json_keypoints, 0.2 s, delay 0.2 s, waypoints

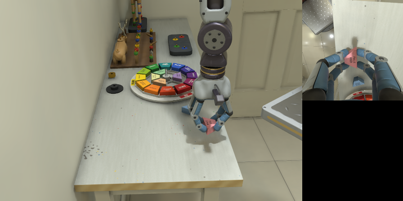R 466 215 65, 0 0 -100, 50 87 0, 17, tips 19 -17 146, 18 16 146, -18 17 146, -18 -17 146. Base. Camera 14 685 550, 71 -45 -54, -56 -83 -5
{"arm": {"points": [466.5, 214.8, 185.4, 457.1, 198.8, 65.4, 475.6, 231.1, 65.4], "thumb": [18.7, -16.9, 146.1], "index": [18.4, 16.3, 146.0], "middle": [-18.4, 17.5, 145.9], "ring": [-18.4, -16.7, 145.8]}, "base": [0.0, 0.0, 0.000]}

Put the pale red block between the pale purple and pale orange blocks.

{"arm": {"points": [505.3, 200.6, 185.4, 502.6, 189.9, 65.4, 507.5, 211.6, 65.4], "thumb": [18.7, -9.9, 143.1], "index": [18.4, 5.2, 142.0], "middle": [-18.4, 7.3, 141.7], "ring": [-18.4, -5.8, 141.8]}}
